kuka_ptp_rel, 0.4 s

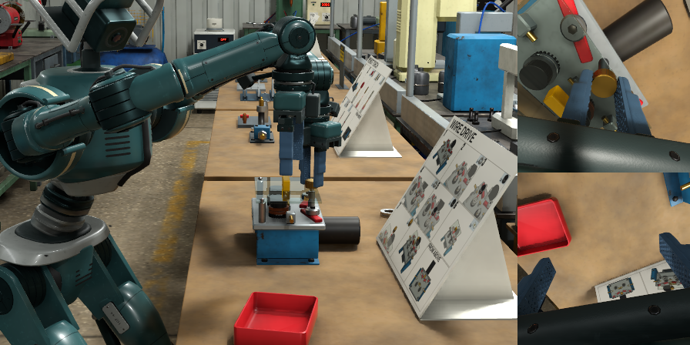R joints 109 24 -85 60 -81 110 -156, 559 -181 237, 0 0 -100, -24 97 0, 110. L joints 119 19 -114 83 -61 81 124, 497 79 140, 0 0 -100, 93 -36 0, 25. Torso joints 330. Base. Camera 1095 -1500 554, -40 89 -23, 91 41 1

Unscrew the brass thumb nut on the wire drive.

R: PTP_REL {A1 0.00, A2 -0.10, A3 -0.02, A4 -0.12, A5 -0.02, A6 0.01, A7 -0.02}
L: PTP_REL {A1 2.40, A2 -1.06, A3 -3.81, A4 -0.10, A5 3.17, A6 -2.28, A7 30.63}
L: GRIP(39.8)
